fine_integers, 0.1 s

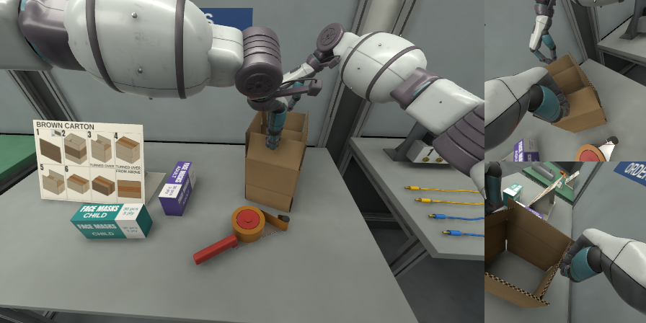R 927 -167 278, 0 0 -100, 27 96 0, 0, tips 21 55 152, 30 66 155, 6 61 153. L 694 -92 282, -2 -6 -100, -96 27 0, 0, tips 19 -52 152, 26 -64 154, 6 -59 152. Base. Head 0 38. Camera 238 0 569, 79 0 -62, 0 -100 0
92707,-16680,27779,-4320,-31096,-7,0,2074,5463,15215,3050,6587,15490,581,6137,15303,69350,-9176,28208,18712,-24554,579,0,1929,-5175,15209,2555,-6412,15420,573,-5920,15228,0,0,0,-17,6628

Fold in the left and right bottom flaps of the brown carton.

91601,-16304,27641,-4282,-31071,-47,0,2324,7117,14514,2948,5295,14941,620,5785,15119,70654,-9497,27952,18713,-24563,596,0,2468,-7711,14099,2906,-4506,14563,672,-5451,14904,-11,5,2,3,6625
